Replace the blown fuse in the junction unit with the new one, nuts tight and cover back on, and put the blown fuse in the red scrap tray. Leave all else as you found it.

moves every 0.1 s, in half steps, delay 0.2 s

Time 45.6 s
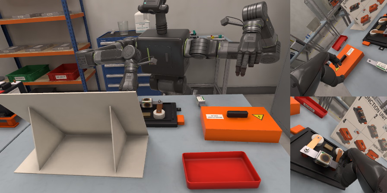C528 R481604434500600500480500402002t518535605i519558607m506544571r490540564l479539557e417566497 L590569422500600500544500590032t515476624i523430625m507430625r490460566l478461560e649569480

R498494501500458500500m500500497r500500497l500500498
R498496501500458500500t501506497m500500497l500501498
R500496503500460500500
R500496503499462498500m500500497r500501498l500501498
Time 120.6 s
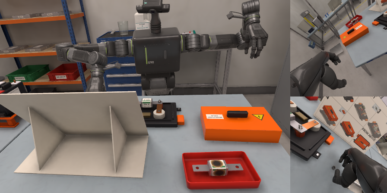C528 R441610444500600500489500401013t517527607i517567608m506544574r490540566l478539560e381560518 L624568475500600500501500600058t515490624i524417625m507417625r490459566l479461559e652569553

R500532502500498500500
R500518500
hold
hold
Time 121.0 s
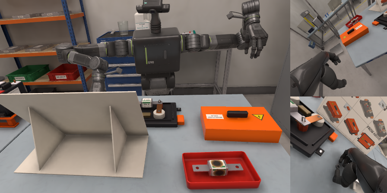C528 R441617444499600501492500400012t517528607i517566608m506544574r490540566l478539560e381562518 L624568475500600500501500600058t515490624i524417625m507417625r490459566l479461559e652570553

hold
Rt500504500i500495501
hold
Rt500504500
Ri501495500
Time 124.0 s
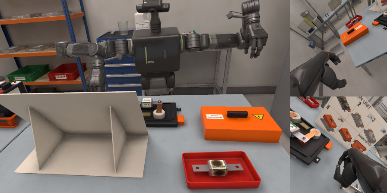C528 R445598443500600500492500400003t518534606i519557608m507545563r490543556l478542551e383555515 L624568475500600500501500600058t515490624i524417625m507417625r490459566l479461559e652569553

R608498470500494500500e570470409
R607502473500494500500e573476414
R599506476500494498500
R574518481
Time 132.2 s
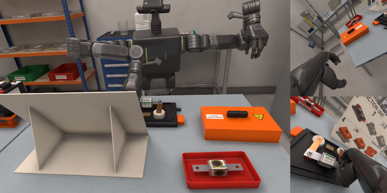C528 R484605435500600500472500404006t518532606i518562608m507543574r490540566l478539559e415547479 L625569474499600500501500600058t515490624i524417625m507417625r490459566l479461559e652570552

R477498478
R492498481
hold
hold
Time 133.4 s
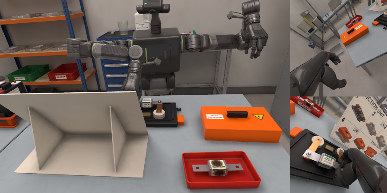C528 R485605435500600500472500404005t518532606i518562608m507543574r490540566l478539559e415547478 L625569474500600500501500600058t515490624i524417625m507417625r490459566l479461559e652570552

R467500480
R507498472e522494487
R539498480
R542498504
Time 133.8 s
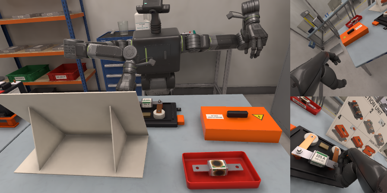C528 R478604433500600500471500404005t518533606i518562608m507543574r490540566l478539559e410548482 L624568475500600500501500600058t515490624i524417625m507417625r490459566l479461559e652570552

R527498521
R489500529t503502499
R462498522t501500500
R455498497
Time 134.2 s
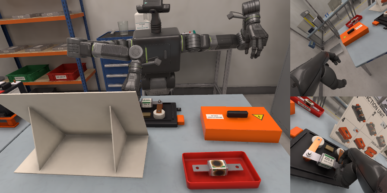C528 R485605435500600500472500404005t517532606i518562608m507543574r490540566l478539559e415547479 L625569474500600500501500600058t515490624i524417625m507417625r490459566l479461559e652570552

R469500480
R509498472
R539500480
R542498506
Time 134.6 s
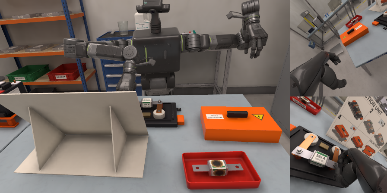C528 R478604433500600500471500404005t518532606i518562608m507543574r490540566l478539559e410548482 L624568475500600500501500600058t515490624i524417625m507417625r490459566l479461559e652570552

R525498522t504502499
R489500529t502502499
R460498522t500501500
R455498497
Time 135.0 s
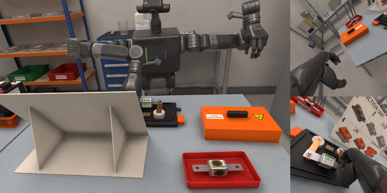C528 R485605435500600500472500404005t518532606i518562608m507543574r490540566l478539559e415547478 L625569474500600500501500600058t515490624i524417625m507417625r490459566l479461559e652570552

R469500480
R508498470
R539500480
R542498506
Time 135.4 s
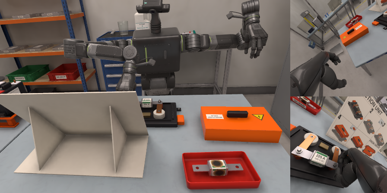C528 R478604433500600500471500404005t517533607i518562608m507543574r490540566l478539559e410548482 L624568475500600500501500600058t515490624i524417625m507417625r490459566l479461559e652570552

R527498523t505502499e517486493
R491500528t504502498e490490510
R462498522t501500499
R453500497
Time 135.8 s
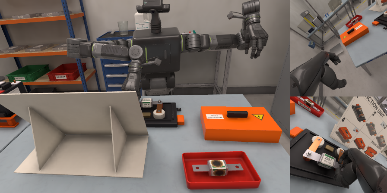C528 R485605435500600500472500404005t517532607i518562608m507543574r490540566l478539559e415547478 L625569474499600500501500600058t515490624i524417625m507417625r490459566l479461559e652570552

R466500480
R505498473
R537498480
R544498504t501501500
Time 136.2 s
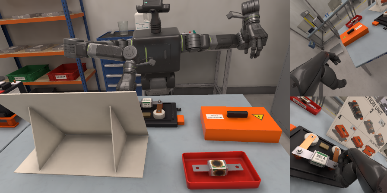C528 R478605433500600500471500404005t518532606i518562608m507543574r490540566l478539559e410547482 L624568475500600500501500600058t515490624i524417625m507417625r490459566l479461559e652570552

R527498521
R491500528t503502499
R460498522t501500500
R455498499
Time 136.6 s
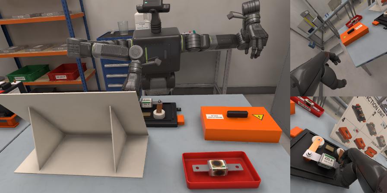C528 R485605434500600500472500404005t517532606i518562608m507543574r490540566l478539559e415547479 L625569474499600500501500600058t515490624i524417625m507417625r490459566l479461559e651570552

R464500481t499500500
R485498476
hold
hold
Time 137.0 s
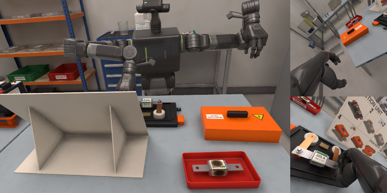C528 R478605433500600500471500404005t518532606i518562608m507543574r490540566l478539559e410548482 L624568475500600500501500600058t515490624i524417625m507417625r490459566l479461559e652570552

hold
hold
R520498496t501500500
R539500492
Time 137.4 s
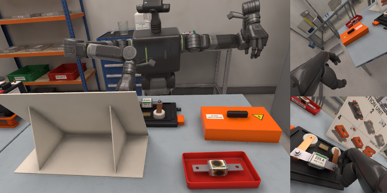C528 R478605432500600500471500404005t517532606i518562608m507543574r490540566l478539559e410548482 L624569474500600500501500600058t515490624i524417625m507417625r490459566l479461559e652570552

R542500508
R531500524t507500501
R504500530
R469498520t504500500
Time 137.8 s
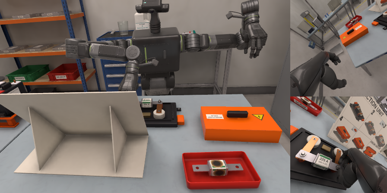C528 R482604433501600500471500404005t513532606i518562608m507543574r490540566l478539559e413548479 L623568475500600500501500600058t515490624i524417625m507417625r490459566l479461559e651570552

R457500500t501500500
R469500480i500496499
R504500471t499500500e518496488
R537498478e538488476
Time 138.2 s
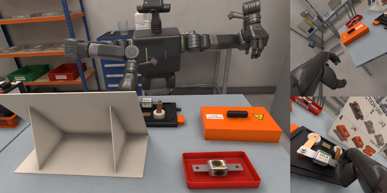C528 R479605435500600500472500404006t519532607i518562608m507543574r490540566l478539559e410548481 L624569474500600500501500600058t515490624i524417625m507417625r490459566l479461559e652570552

R542498504
R527498523t505502499
R490502531t503503499
R462498522t501501500
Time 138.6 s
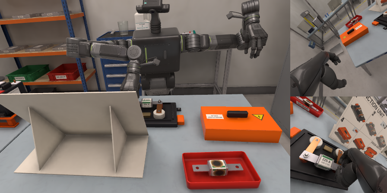C528 R484604433500600500472500404006t517531607i518561608m507543574r490540566l478539559e414547479 L624568475500600500501500600058t515490624i524417625m507417625r490459566l479461559e652570552

R451500500i500499500
R466502482
R507500472
R538500478t499500500i499499500
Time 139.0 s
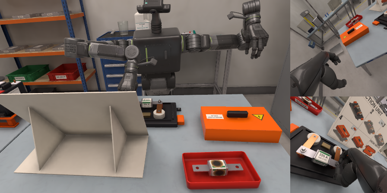C528 R479605435500600500472500404005t518533607i518562608m507543574r490540566l478539559e410547482 L624568474500600500501500600058t515490624i524417625m507417625r490459566l479461559e652570552

R544498504t501500500i500500499
R527498523
R495500527t507501499i500501500
R464500522t502501499
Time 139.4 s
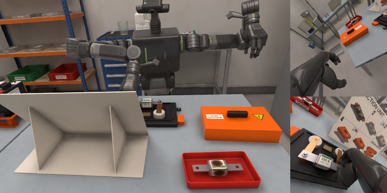C528 R484604433500600500472500404006t515531607i518561607m507543574r490540566l478539559e414547479 L624568475500600500501500600058t515490624i524417625m507417625r490459566l479461559e651570552

R453498499t500501499
R460500481t499500500i499497499
R503500473i500497500
R537500480i500499500
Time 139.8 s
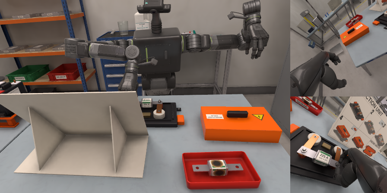C528 R479604435500600500472500404006t518532606i518563608m507543574r490540566l478539559e411547481 L624569474500600500501500600058t515490624i524417625m507417625r490459566l479461559e652570552

R544498506
R531498524t506501500
R502498528
R465498521t503501500
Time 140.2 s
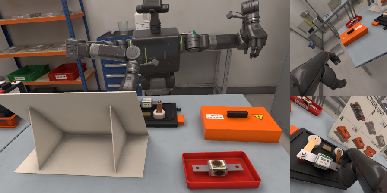C528 R483605433501600500471500404006t514532607i518561608m507543574r490540566l478539559e413548479 L624568475500600500501500600058t515490624i524417625m507417625r490459566l479461559e651570552

R453500499t501500500
R460502481e484496513
R503500473t499500500i500498500e520496488
R535498479i500499500e542496473
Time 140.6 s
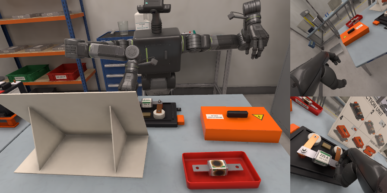C528 R479605435500600500472500404005t518532606i518562608m507543574r490540566l478539559e410548481 L624569474499600500501500600058t515490624i524417625m507417625r490459566l479461559e652570552

R531500500i500499500e525500483
R511498514i500501500
R504498518i500501500
Rt509498501
